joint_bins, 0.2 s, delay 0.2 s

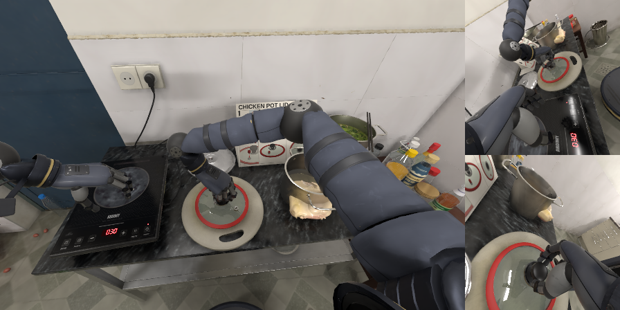R joints 92 11 -110 82 106 -107 -164, 469 -96 74, 0 0 -100, -61 -79 0, 35, tips 15 21 125, 24 71 125, 6 72 125, -10 40 66, -22 39 59. L joints 61 60 -52 111 99 -74 -30, 471 200 173, 0 0 -100, -26 96 0, 60, tips 15 -10 125, 21 -84 125, 4 -84 125, -12 -85 122, -27 -87 109. Torso joints 610. Base. Head -18 43. Camera 129 -26 577, 70 -23 -68, -31 -95 0

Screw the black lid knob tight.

124 135 134 116 149 133 168 44 128 131 127 127 125 127 128 125 127 128 128 126 128 128 128 129 128 128 128 128 127 128 159 128 128 128 128 128 128 128 128 128 128 128 128 128 128 128 126 128 128 128 128 128
